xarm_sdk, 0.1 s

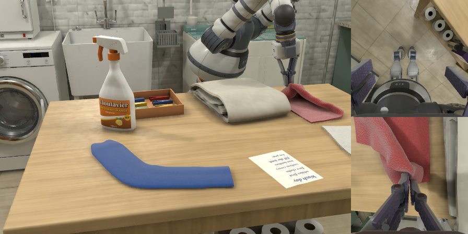R 414 -366 920, 13 13 -98, -76 -62 -18, 2. L 277 -48 1062, 0 0 -100, 0 -100 0, 120. Camera 773 -1603 1296, -52 76 -39, 83 56 0
right.set_servo_cartesian([414.3, -366.0, 920.3, -169.4, 1.2, -50.8])
right.set_gripper_position(11)
left.set_servo_cartesian([277.2, -48.1, 1061.5, -180.0, 0.0, 0.0])
left.set_gripper_position(850)

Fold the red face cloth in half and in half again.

right.set_servo_cartesian([414.7, -364.7, 918.8, -170.4, 1.2, -61.4])
right.set_gripper_position(0)
left.set_servo_cartesian([277.2, -47.9, 1061.5, -180.0, 0.0, 0.0])
